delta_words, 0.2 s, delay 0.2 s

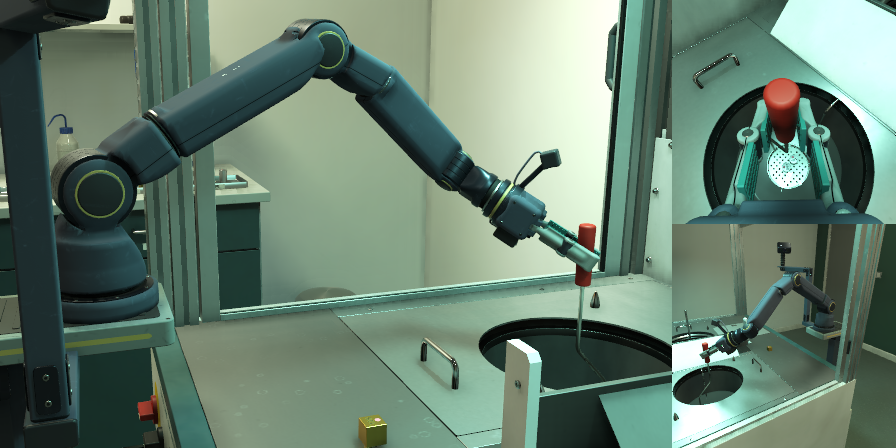R 359 279 1019, 81 50 -31, -36 0 -93, 22. Camera 425, 0 22 98, 100 0 0

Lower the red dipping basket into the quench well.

R left 1 down 12 away 1 tipaway 0 close 22
